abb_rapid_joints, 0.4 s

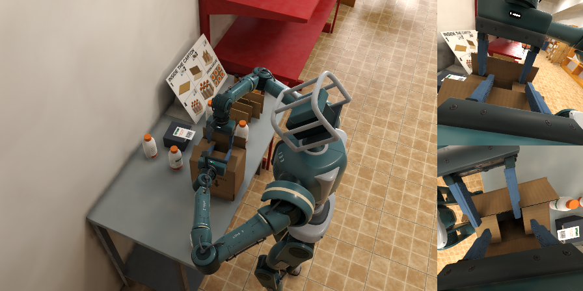R joints 91 26 -73 106 97 -98 -11, 402 -34 1149, 0 15 -99, 100 4 0, 83. L joints 74 55 -85 122 -38 23 -67, 382 2 1150, 5 -98 -20, -100 -5 0, 66. Torso joints 484. Base. Camera -14 929 2432, 25 -58 -78, -92 -39 -1
T_ROB_R: MoveAbsJ [91.0,25.7,-73.4,105.7,97.1,-97.7,-11.1], vmax, fine, tool0;
T_ROB_R: g_MoveTo 82.6;
T_ROB_L: MoveAbsJ [74.1,55.3,-85.2,122.1,-37.8,22.5,-67.0], vmax, fine, tool0;
T_ROB_L: g_MoveTo 65.9;
Set_torso [483.9];
Set_base [0.0,0.0,0.0];

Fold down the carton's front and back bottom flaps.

T_ROB_R: MoveAbsJ [93.3,28.0,-69.2,103.3,101.4,-100.3,-14.5], vmax, fine, tool0;
T_ROB_R: g_MoveTo 71.6;
T_ROB_L: MoveAbsJ [74.2,55.2,-85.6,122.0,-38.2,22.5,-66.8], vmax, fine, tool0;
T_ROB_L: g_MoveTo 66.1;
